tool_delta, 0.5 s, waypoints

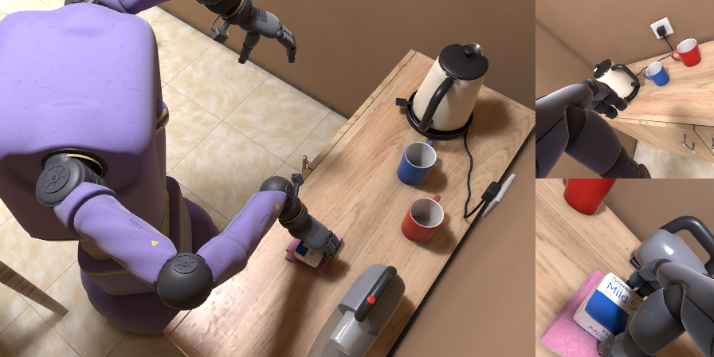R 94 1037 420, -1 100 0, 84 1 -54, 55, tips 17 6 106, 26 77 107, 7 77 107. L -14 734 719, 0 100 0, -99 0 -11, 83, tips 17 11 104, 26 -92 107, 7 -92 107. Camera 1081, -1 87 50, 100 2 0

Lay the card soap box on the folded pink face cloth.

R501499501500500500507t500495500i500505500m500505500 L500500500
